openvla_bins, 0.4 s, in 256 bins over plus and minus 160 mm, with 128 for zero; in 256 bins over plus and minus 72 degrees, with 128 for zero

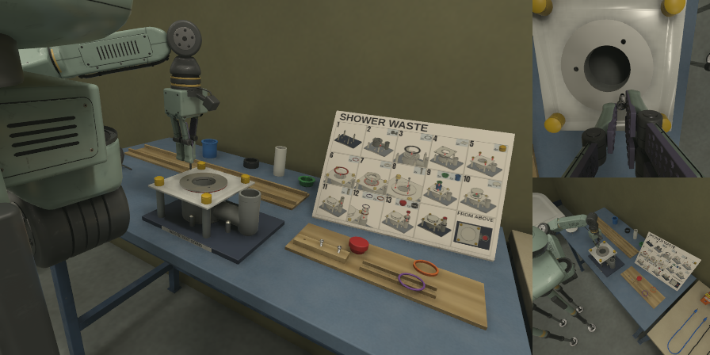R -183 -56 731, -6 93 37, -51 28 -81, 8. Base. Camera 1252, 7 -93 -37

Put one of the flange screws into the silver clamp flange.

125 138 133 128 128 128 0 128 128 128
